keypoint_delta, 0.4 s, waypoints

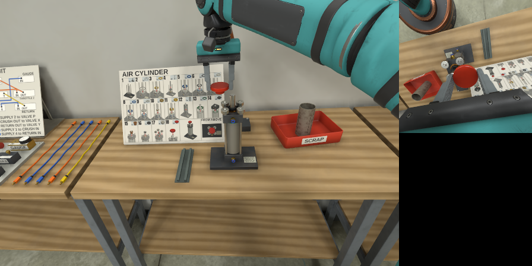R 35 255 618, -1 100 0, -100 -1 8, 53. Base. Camera 539, -5 56 83, 100 9 0

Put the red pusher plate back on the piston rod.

R536495503492499502512499500 B500500500
